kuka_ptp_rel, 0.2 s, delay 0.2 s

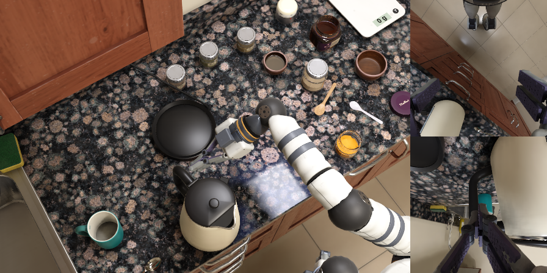R joints 160 -9 -55 71 90 -82 -87, 599 -266 169, 63 47 -62, -60 80 0, 0. L joints 170 4 86 74 -34 -105 76, 280 -28 204, 0 0 -100, 0 100 0, 120. Torso joints 380. Camera 473 174 1434, 9 -38 -92, -97 -23 0

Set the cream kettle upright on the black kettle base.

R: PTP_REL {A1 -0.02, A2 2.47, A3 1.77, A4 0.30, A5 2.09, A6 -0.66, A7 -2.97}
R: GRIP(23.0)
